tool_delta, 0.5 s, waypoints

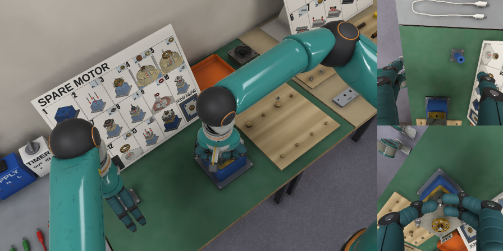R 7 652 346, 2 99 10, -99 0 15, 7, tips 0 -13 129, 12 11 130, -12 12 131. L -217 606 237, 0 100 0, -57 0 82, 126, tips 0 76 146, 12 -74 147, -12 -74 147. Base. Camera 778, -9 82 56, 99 11 0

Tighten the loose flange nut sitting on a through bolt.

R501497500500500441493t500504500i500494500m500494499 L500500500500500500499t500500500i500500500m500500500
